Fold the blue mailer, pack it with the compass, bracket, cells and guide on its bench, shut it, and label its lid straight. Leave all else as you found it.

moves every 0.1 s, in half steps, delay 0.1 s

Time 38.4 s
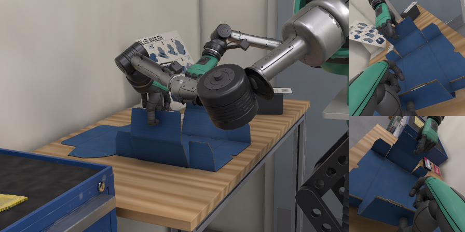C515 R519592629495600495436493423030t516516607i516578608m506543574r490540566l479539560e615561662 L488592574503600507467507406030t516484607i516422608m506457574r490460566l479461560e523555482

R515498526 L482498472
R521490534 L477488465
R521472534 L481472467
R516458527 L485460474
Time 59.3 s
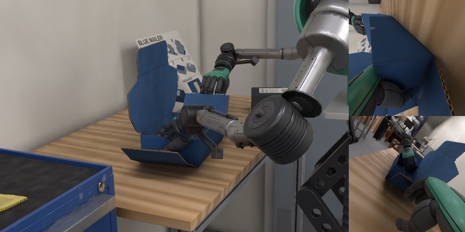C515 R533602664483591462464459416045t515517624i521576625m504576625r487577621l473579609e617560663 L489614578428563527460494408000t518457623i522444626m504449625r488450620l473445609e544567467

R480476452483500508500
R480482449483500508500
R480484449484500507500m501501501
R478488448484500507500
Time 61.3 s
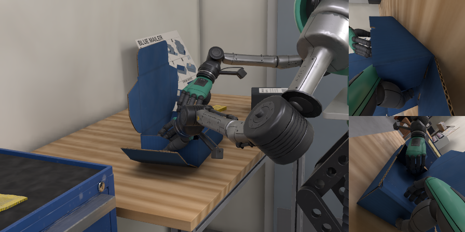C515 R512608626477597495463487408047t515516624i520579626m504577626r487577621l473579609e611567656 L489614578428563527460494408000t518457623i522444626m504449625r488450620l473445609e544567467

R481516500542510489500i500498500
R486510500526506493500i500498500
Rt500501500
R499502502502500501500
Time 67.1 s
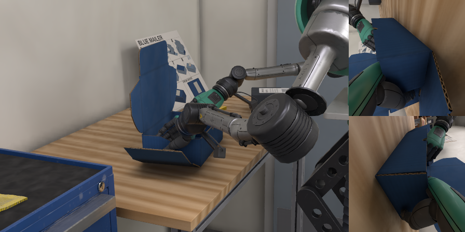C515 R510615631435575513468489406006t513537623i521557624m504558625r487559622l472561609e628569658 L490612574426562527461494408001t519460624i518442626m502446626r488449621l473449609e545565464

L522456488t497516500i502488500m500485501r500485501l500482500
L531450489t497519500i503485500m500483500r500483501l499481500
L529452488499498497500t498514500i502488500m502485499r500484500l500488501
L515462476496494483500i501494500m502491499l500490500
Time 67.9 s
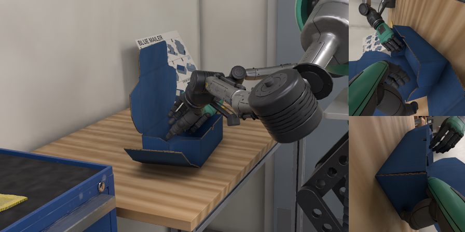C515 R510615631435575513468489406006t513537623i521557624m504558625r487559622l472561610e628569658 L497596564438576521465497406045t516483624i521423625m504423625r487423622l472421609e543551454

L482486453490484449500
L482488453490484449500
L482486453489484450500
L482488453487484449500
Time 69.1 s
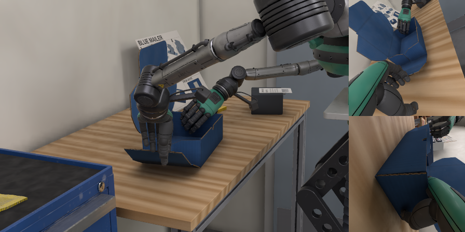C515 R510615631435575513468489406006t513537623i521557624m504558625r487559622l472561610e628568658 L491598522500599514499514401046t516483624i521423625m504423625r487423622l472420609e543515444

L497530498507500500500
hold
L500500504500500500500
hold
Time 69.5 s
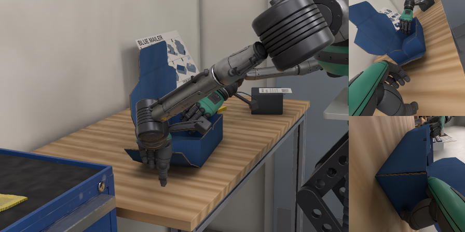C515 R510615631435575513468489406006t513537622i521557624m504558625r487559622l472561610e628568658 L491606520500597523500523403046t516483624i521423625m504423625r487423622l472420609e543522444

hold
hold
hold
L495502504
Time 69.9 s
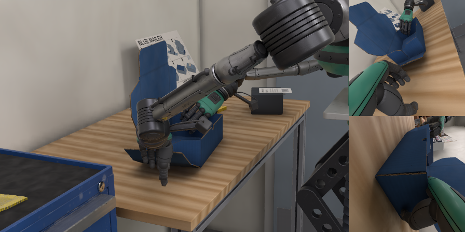C515 R510615631435575513468489406006t513537622i521557624m504558625r487559622l472561610e628568658 L491606521500597523499523403046t516483624i521423625m504423625r487423622l472420609e543521444

L494502506
L494502506
hold
hold
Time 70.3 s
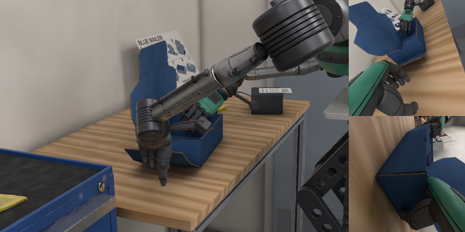C515 R510615631435575513468489406006t513537622i521557624m504558625r487559622l472561610e628568658 L491606521500597523499523403046t516483624i521423625m504423625r487423622l472420609e543522444

R500528500503496507500 L501510513508508498500
R498528499503492507500 L508516521518514497500
L511504528520512498500
Rr500498499 L510484532515508498500
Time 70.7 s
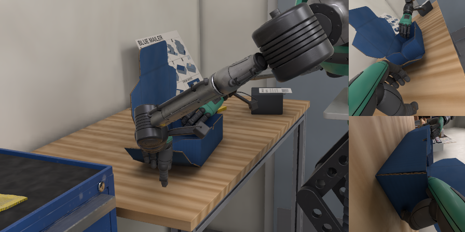C515 R510615631435575512470489405006t513536622i521557624m504558625r487559622l472560609e627568658 L492608524502596529495529405046t516483624i521423625m504423625r487423622l472420609e543527445

L510468540513504499500
L510462544513502499500
L508466548515504498500m501501500
L506472551517506496500
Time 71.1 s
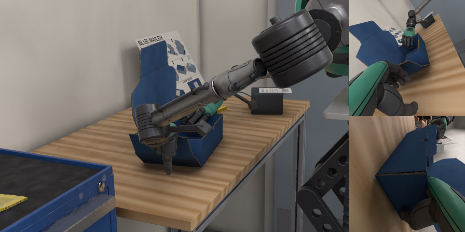C515 R510615631435575511471489405006t513536622i521557624m504558625r487559621l472560609e627568658 L495602531504592539491540409046t516483624i521423625m504423625r487423622l472420609e543528445

L501478555518510495500
L497482557518512497500
L498486560518514497500
L498490563517514496500m500499501
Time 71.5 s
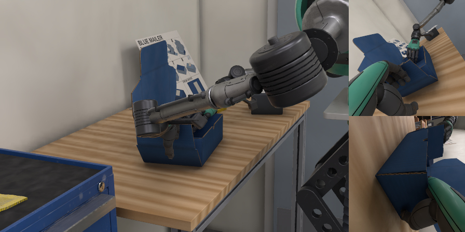C515 R510615631435575511471489405006t513536622i521557624m504558625r487559621l472560609e627568658 L496595544509585552485553416045t516483624i521423625m505424625r487423622l472420609e542541449

L500494564515512495500
L503496563512510496500
L508500562509506496500m499498500e486534534
L511504561507502497500e489524529
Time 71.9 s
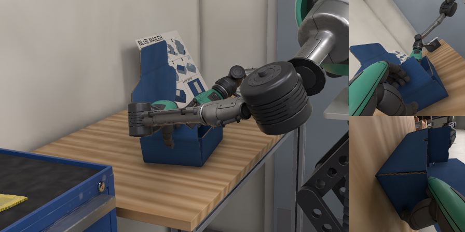C515 R510615631435575511471489405006t513536622i521557624m504558625r487559621l472560609e627569658 L497594558516579559479562424045t516483624i521423625m505424626r487423622l472420609e539552458

L512510560503500499500m500500499
L513518558496498502500
L510528549484498511500
L506536539474498519500
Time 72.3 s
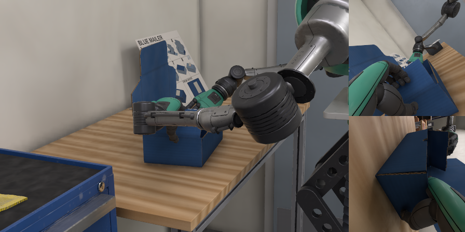C515 R510615631435575511471489405006t513536622i521557624m504558625r487559621l472560609e627568658 L500596569516579559479561424044t516483624i521425625m504423625r487423622l472420609e536556463

L499538532467498526500i500497500
L491536525464496531500
L486532522462494530500r500501500l500502500
L483530523461494528500t499492500i500504500m500501500r500505500l500506500
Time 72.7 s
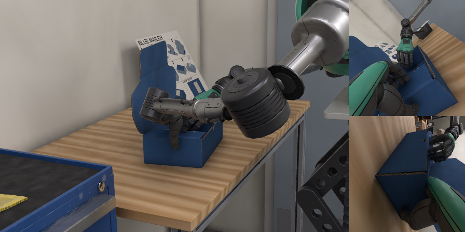C515 R510615631435575512471489405006t513536622i521557624m504558625r487559621l472560609e627568658 L499603574501591541472540413049t516486624i521422625m504423625r487423622l472420609e532553465

L482526522458492526500t499490499i500505500l500505500
L482524522456490524500
L480522520457490523500t499489499m500501500
L480520520461490520500i500502500
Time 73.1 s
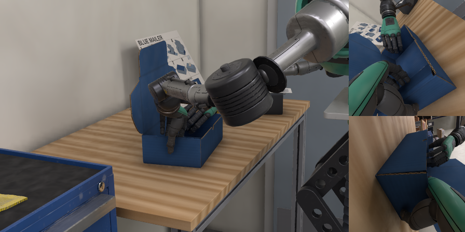C515 R510615631435575512470489405006t513536623i521557624m504558625r487558621l472560609e627568658 L496608576482598511472506404046t516485624i521425625m504424625r487427622l472426609e526550472

R500528500501496506500l500499500 L484514514475492513500t499488499i500502500m500501500
L490508508490496505500t498489499
Lt498492499i499500500
R500526496l500499500 Lt499495499i500499500m500499500
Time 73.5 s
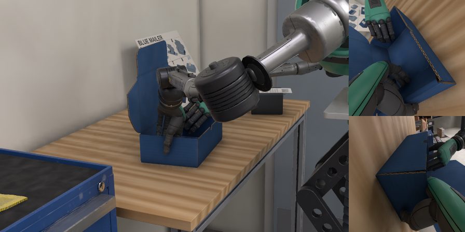C515 R510615631436576512470490405007t513535623i521556624m504557624r487558621l472559609e627568658 L493610577473596492478486404044t516484624i521426625m504425625r487428622l472426609e522551480

Lt499496500i500498500
Lt499497500
Lt499497500m500499500
hold
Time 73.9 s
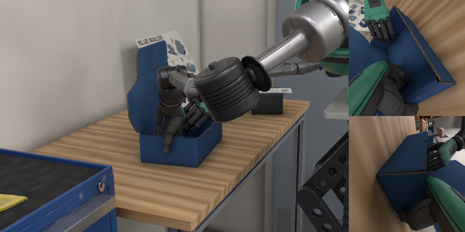C515 R510615631435575512470490405007t513535623i521556624m504557624r487558621l472559609e627568658 L493610578472596492478485404047t516485624i521424625m504424625r487428622l472426609e522551480

L497506501498500499500t499492499i500502500m500501500
L493506500494500501500t500481497i500507499m500504499
L491508499490500501500t500475495i499510498m500505499
L488510500489498503500t500475495i499512498m500506499r500501500l500501500
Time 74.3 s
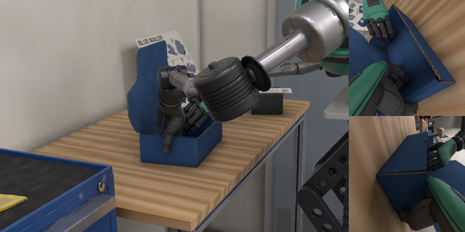C515 R510615631435575512470490405007t513535623i521556624m504557624r487558621l472559609e627568658 L493610577471595490478483404041t516482624i521426625m504426624r487428622l472426609e522551480

L490510501489498503500t500476494i499512498m500505499r500503500l500503500
L489510503489500503500t500477494i500510498m500505499r500504500l500504500
L489510503489500503500t500476493i500509498m500504499r500504500l500504500
L491510504490500501500t500477493i500509498m500504500r500503500l500503500
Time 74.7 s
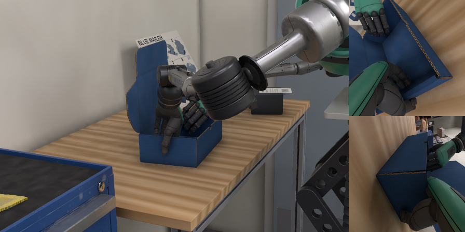C515 R510615631435575512470490405008t513534623i521556623m504557624r487557621l472558609e627568658 L491611575469593482480475405025t517473623i521434624m504432623r487431622l472429609e521551483

L489512503490498501500t500476493i500510498m500504500r500503500l500503500
L486514500489498503500t500474492i500511498m500504500
L484516499488498504500t500473491m500505500
Lt500472490i499512497m500506499
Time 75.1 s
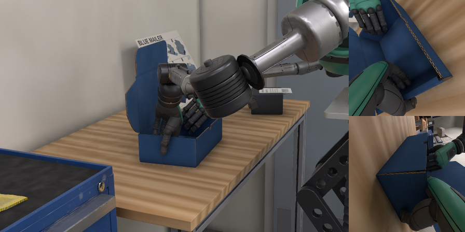C515 R510615631436575513469490405008t513534623i521556623m504557624r487557621l472558609e627568658 L490611576468592476480469407025t517473623i521434624m505432624r487434622l472432609e520551486

Lt501471490i499513496
L489518495494500501500
L489518495498500503500
L489518495502500504500
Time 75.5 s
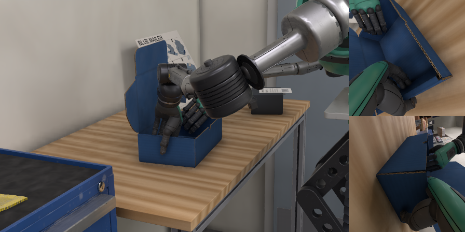C515 R510615631436575513469490405008t513534623i521556623m504557624r487557621l472558609e627568658 L490611576467592478479470407024t517472623i521434624m504433623r487434622l472432609e520551486

L490518494506500506500
L490518494508500505500
L489518495511502505500
L490518496513504506500
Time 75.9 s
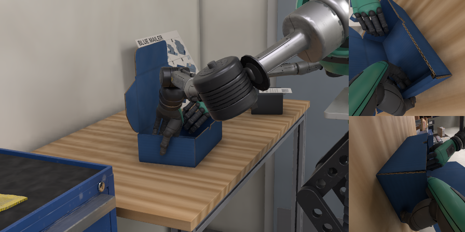C515 R510615631436575513469490405008t513534623i521556623m504557624r487557621l472558609e627568658 L490612575464592486479477405022t516471623i521435624m505434624r487435622l472432609e521551481

L492516495515504507500e508494472
L492516495516504505500e510496473
L490518496516506505500
L492518495517508506500
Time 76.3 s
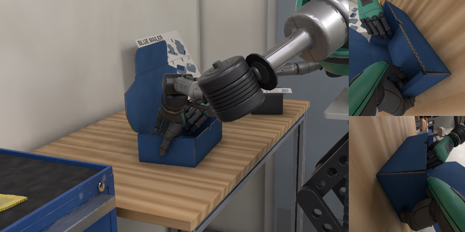C515 R510615631436575513469490405008t513534623i521556623m504557624r487557621l472558609e627568658 L490612575459591498477487404020t515469623i521435624m505434624r487435622l472432609e523550475

L492516495517508506500t504476491
L492516497511504505500
hold
hold
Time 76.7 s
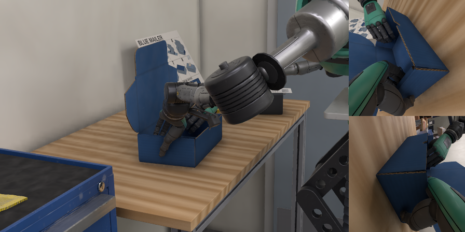C515 R510615631436575513469490405008t513534623i521556623m504557624r487557621l472558609e627568658 L490612575454588510473497404019t515468622i521434624m504434624r487435622l472432609e526549470

L491516504485496493500t503484495i499510498m500503499
L489514507471492489500t501495499i500503500m500501500
L490512508465490488500t500501500i500499500m500499500r500499500l500499500
L489512507465488488500i500498500m500498500r500498500l500498500
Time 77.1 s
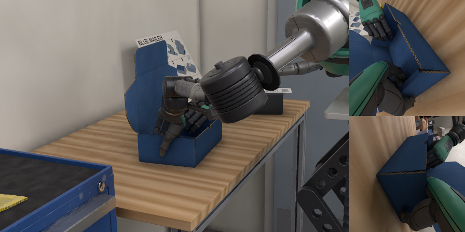C515 R510615631436575513469490405008t513534623i521556623m504557624r487557621l472558609e627568658 L490612575459591498475486404021t516470623i521435624m504435624r487435622l472432609e524550474

L490510505465488488500t500499499i500498500m500498500r500498500
L492506505469490490500l500498500
L494504501478494493500t499498499r500499500l500499500
Lt499496499
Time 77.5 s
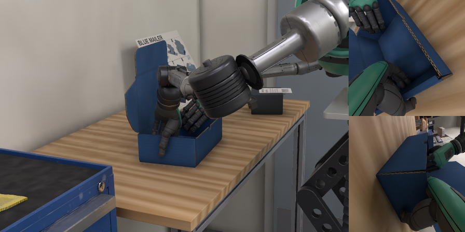C515 R510615631436575513469490405008t513534623i521556623m504557624r487557621l472558609e627568659 L489613576467591475480467408028t516474623i521431624m504430624r487432622l472430609e519551487

Lt499499501i500498501m500499501r500501500l500501500
Lt499494500i500501501m500500501
Lt500487497i500506499m500502500
Lt501476493i500512497m500506498r501504499
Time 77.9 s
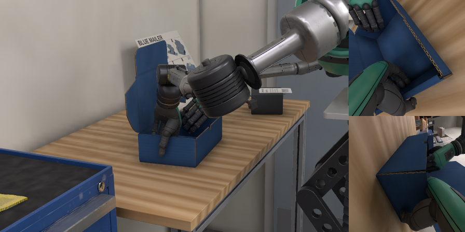C515 R510615631436575513470490405008t513534623i521556623m504557624r487557621l472558609e627568659 L489613575467591474480467408028t516472623i521430625m504429625r487432622l472431609e519551487

Lt502473490i499516495m500509497r501505499
Li499515496
Lt502475491i499515496m500509498r500505499l501502500
L498504503500498500500t502476491r500505499
